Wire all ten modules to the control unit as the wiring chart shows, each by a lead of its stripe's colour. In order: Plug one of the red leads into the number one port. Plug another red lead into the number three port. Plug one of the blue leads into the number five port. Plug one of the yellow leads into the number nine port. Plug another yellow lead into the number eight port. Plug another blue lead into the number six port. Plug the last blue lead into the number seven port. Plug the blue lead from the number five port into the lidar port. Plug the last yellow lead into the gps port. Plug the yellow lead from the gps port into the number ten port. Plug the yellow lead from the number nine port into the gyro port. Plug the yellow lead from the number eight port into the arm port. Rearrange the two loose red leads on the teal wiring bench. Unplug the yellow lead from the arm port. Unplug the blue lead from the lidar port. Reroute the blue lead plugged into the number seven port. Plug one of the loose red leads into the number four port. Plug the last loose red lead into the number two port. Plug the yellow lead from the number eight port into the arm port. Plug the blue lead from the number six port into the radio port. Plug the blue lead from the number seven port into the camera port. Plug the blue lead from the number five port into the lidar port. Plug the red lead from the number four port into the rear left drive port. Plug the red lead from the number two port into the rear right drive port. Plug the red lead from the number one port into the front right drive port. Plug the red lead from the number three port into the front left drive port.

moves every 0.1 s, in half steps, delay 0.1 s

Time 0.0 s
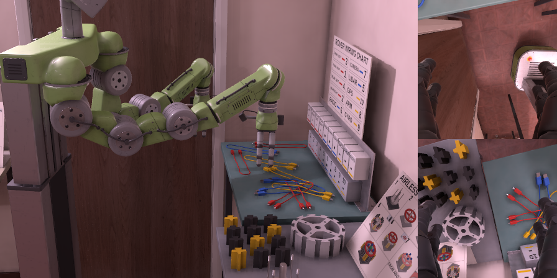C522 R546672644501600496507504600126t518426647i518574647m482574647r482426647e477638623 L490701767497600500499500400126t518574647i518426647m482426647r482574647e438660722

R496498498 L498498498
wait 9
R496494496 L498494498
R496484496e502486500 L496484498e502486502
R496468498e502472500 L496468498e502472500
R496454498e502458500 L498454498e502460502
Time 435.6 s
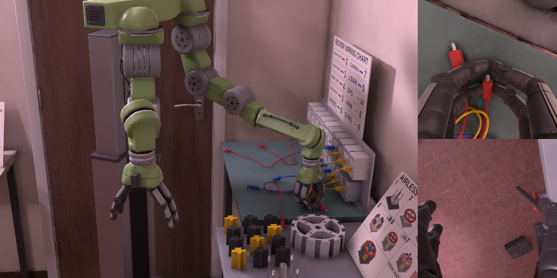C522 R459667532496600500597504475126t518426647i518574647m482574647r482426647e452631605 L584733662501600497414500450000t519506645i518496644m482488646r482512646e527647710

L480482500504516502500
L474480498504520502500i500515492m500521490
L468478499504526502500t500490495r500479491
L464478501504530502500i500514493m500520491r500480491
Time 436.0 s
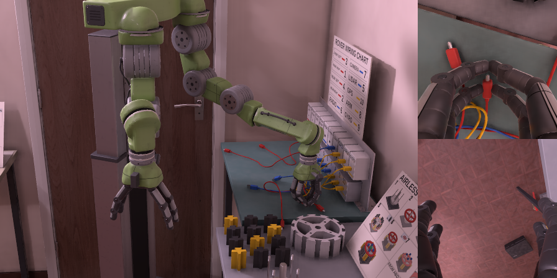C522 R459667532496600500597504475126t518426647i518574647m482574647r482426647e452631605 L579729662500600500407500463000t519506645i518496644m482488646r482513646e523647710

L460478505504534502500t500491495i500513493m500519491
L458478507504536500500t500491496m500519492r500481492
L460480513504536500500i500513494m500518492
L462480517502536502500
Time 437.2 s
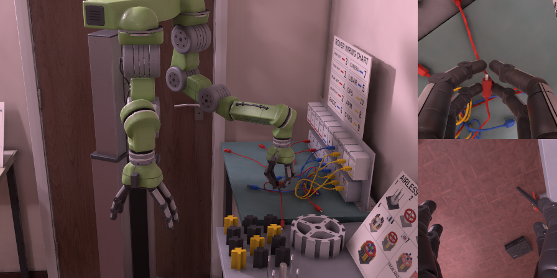C522 R459667532496600500597504475126t518426647i518574647m482574647r482426647e452631604 L558716675502600502409501542002t519509646i518491647m482487648r482513648e503650723

L471490529500536500500m500509497r500491497
L471494533502536502500m500510496r500491496
L473496537502536502500r500490496
L475498540500536500500m500511495r500489495
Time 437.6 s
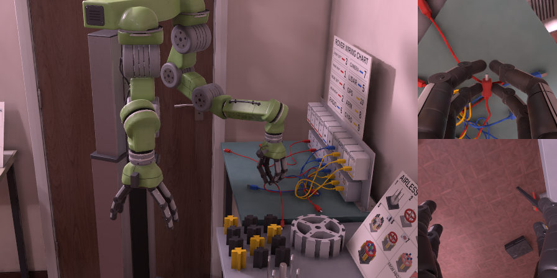C522 R459667532496600500597504475126t518426647i518574647m482574647r482426647e452631604 L553715682502600502424501565002t519509646i518491647m482487648r482513648e497651729

L477500542500536500500m500512495
L477502542500538500500r500488495
L477502542502538502500m500513495r500488495
L477502542502536502500r500487495
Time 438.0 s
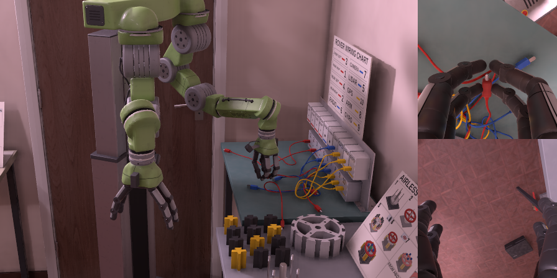C522 R459666532496600500597504475126t518426647i518574647m482574647r482426647e452631604 L550715690503600501445501583002t519509646i518491647m482487648r482512648e490653735

L477502542500536500500m500514494r500487494
L475502542500536500500m500515494r500486494
L475502542500536500500
L475502542502538500500m500516493r500485493
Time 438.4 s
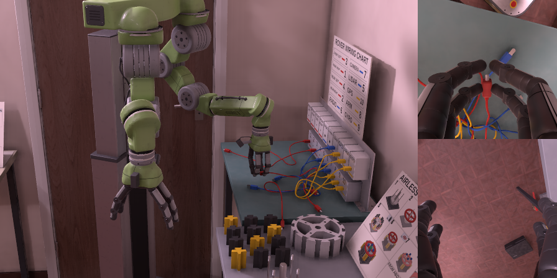C522 R459667532496600500597504475126t518426647i518574647m482574647r482426647e452631604 L546715699503600500469501595002t519509646i518491647m482487648r482512648e483654741

L477504542502538500500
L481506544500536500500m500517493r500484493
L485510550500536502500
L489512552502536502500m500518492r500483493
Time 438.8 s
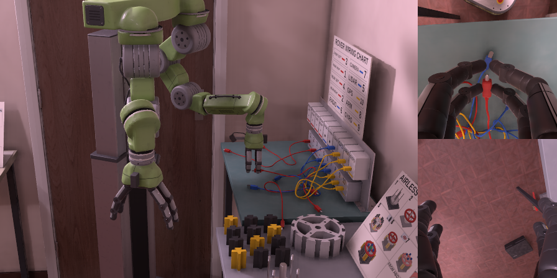C522 R459667532496600500597504475126t518426647i518574647m482574647r482426647e452631604 L543717708503600499496501600002t519509646i518491647m482487648r482512647e476655746

L493518556502538500500r500483492
L497522558500538498500m500519491r500482492
L497524560500536500500m500520491
L499522560500536500500r500481492
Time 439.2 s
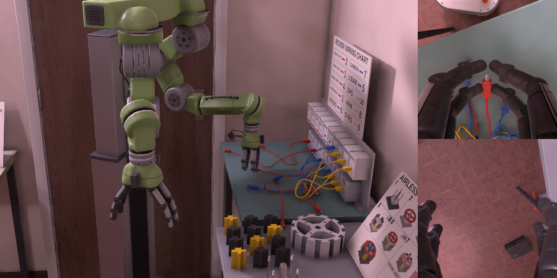C522 R459667532496600500597504475126t518426647i518574647m482574647r482426647e452631604 L543721719502600499523501597002t519509646i518491647m482488647r482512647e470657748

L501520560502538500500m500520491
L501522560502538500500m500521490r500480491
L500500502500500500500
Lm500522490r500479491
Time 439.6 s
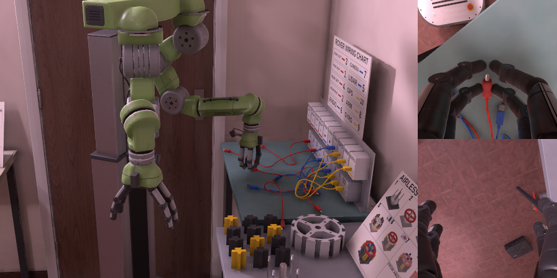C522 R459667532496600500597504475126t518426647i518574647m482574647r482426647e452631604 L544724726502600498540501592002t519509646i518491647m482488647r482512647e467659747

hold
Lm500523489r500478490
hold
Lm500523489r500477489
Lm500524489
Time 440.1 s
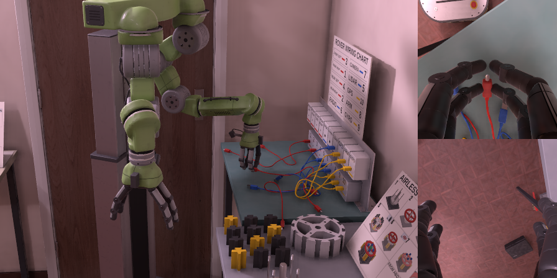C522 R459667532496600500597504475126t518426647i518574647m482574647r482426647e452631604 L544723724502600498536501593002t519509646i518491647m482488647r482512647e468659747

Lr500476489
hold
Lm500525488r500475488
L500500504
L504500504500502500500m500526487r500474488
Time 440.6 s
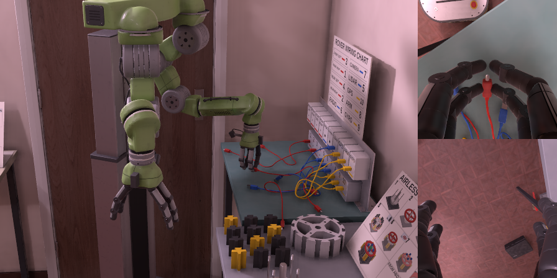C522 R459667532496600500597504475126t518426647i518574647m482574647r482426647e452631604 L544723724502600498536501593002t519509646i518491647m482488647r482512647e468659747

L510502506500506500500r500474487
L518504510500510500500m500527487
L528506513500512500500r500473487
L536508517500516498500m500527486r500473486
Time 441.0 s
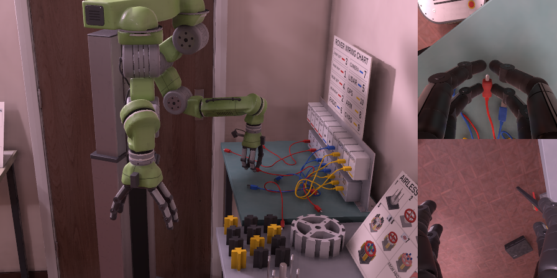C522 R459667532496600500597504475126t518426647i518574647m482574647r482426647e452631604 L548724726501600498542501591002t519509646i518491647m482488648r482512647e471660745

L542508523500518498500m500528486r500472486
L500500502500500500500m500528485
Lr500472485
Lm500529484r500471485
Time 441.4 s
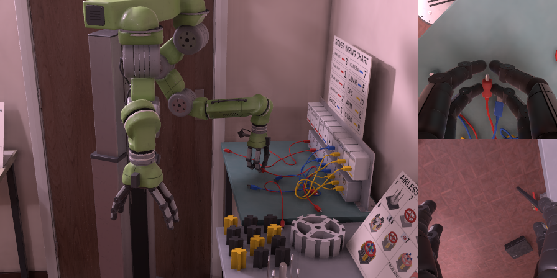C522 R460667532496600500597504475126t518426647i518574647m482574647r482426647e452631604 L551725726501600498546501589002t519509646i518491647m482488648r482512647e474661744

hold
Lr500470484
Lm500530484
Lm500530483
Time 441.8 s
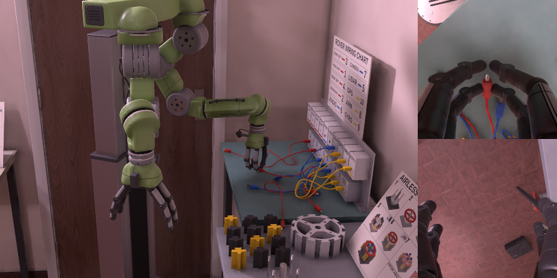C522 R459667532496600500597504475126t518426647i518574647m482574647r482426647e452631604 L550725726502600499545501589002t519509646i518491647m482488647r482512647e473660745

L500498502500500502500r500469483
L500498500502500506500m500531483
L504498498504502510500m500531483
L506500496506504516500m500531482r500468482
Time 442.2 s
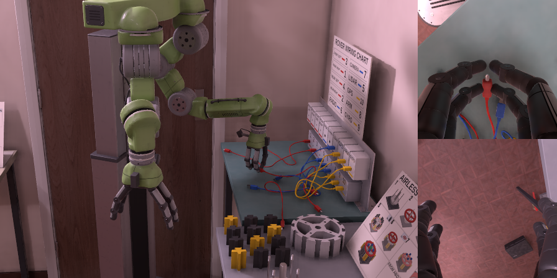C522 R459667532496600500597504475126t518426647i518574647m482574647r482426647e452631604 L550725726497600500546501589002t519509646i518491647m482488647r482512647e476660744

L510500496510504524500
L514502498511506528500m500532482
L514504512507510530500m500532481r500467481
L513508532503512528500
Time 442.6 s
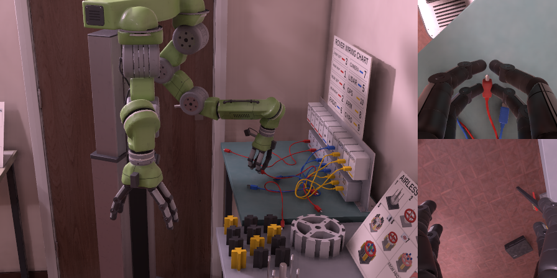C522 R459667532496600500597504475126t518426647i518574647m482574647r482426647e452631604 L552726726479597507550504587002t519509646i518491647m482488647r482512647e489658740

L511508546496514520500r500466481
L509508550492514510500m500533480r500466480
L507508552492514504500
L507508554492514500500r500465480
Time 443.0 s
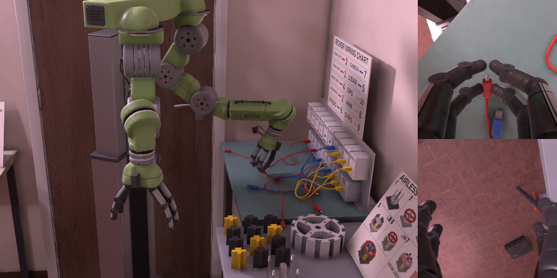C522 R459667532496600500597504475126t518426647i518574647m482574647r482426647e452631604 L553728735469595506557513581002t519509646i518491647m482488647r482512647e495658740

L509506554492514498500m500534479r500465479
L511506552492514496500
L509506550492512494500
L509504550494512494500r500464478
